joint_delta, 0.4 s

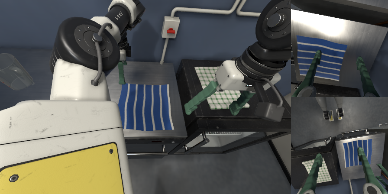R joints 161 -1 -91 96 -83 40 -171, 433 32 1175, -1 0 -100, 0 100 0, 124. L joints 136 13 -127 40 -80 36 26, 745 324 987, -1 0 -100, 100 0 -1, 124. Torso joints 401. Camera 258 252 1498, 54 -7 -84, -2 -100 7

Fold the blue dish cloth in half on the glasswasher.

R522501509510498500512500 L514521565514467441490500 T457
